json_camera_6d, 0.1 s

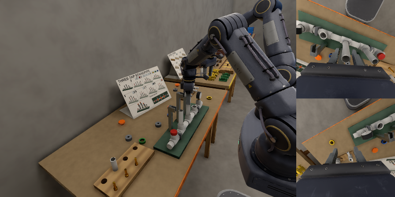R 416 -162 1098, 9 89 45, -81 32 -48, 52. L 236 12 914, 9 89 45, -32 45 -83, 41. Base. Camera 628, -9 -89 -45
{"right": {"position": [0.416, -0.162, 1.098], "rotation": [0.575, 0.323, -0.752, -0.813, 0.323, -0.484], "gripper": 0.052}, "left": {"position": [0.236, 0.012, 0.914], "rotation": [0.943, 0.063, -0.326, -0.318, 0.451, -0.834], "gripper": 0.041}, "base": [0.000, 0.000, 0.000]}

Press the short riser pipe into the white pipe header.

{"right": {"position": [0.416, -0.162, 1.098], "rotation": [0.575, 0.323, -0.752, -0.813, 0.323, -0.484], "gripper": 0.052}, "left": {"position": [0.235, 0.007, 0.911], "rotation": [0.943, 0.061, -0.327, -0.318, 0.450, -0.835], "gripper": 0.041}, "base": [0.000, 0.000, 0.000]}
